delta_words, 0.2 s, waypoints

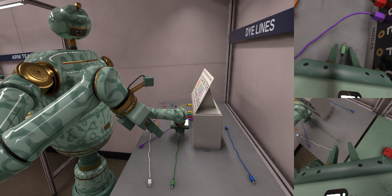R 6 223 416, 54 78 33, 53 -1 -85, 30. L 180 510 929, 13 78 61, 98 0 -21, 30. Base. Camera 528, -2 28 96, 100 8 0

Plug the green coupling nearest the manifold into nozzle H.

R right 0 L right 0 tipaway 0 close 30 B500500500
